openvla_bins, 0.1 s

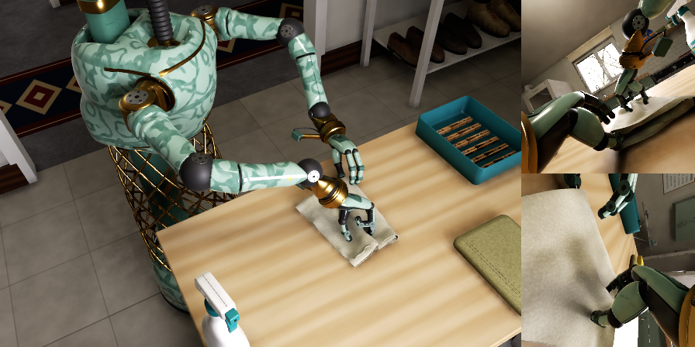R 215 130 998, 17 91 37, 96 -25 15, 23, tips 12 14 104, 12 63 105, 5 36 58. L 207 16 1080, 16 99 2, -43 5 90, 25, tips 13 -20 105, 20 -58 105, 6 -58 105. Camera 1626, -6 -68 -73

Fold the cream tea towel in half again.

128 128 128 128 128 128 67 128 128 128 128 128 128 128 128 128 127 129 128 128 128 128 74 128 125 127 128 128 128 128 128 127
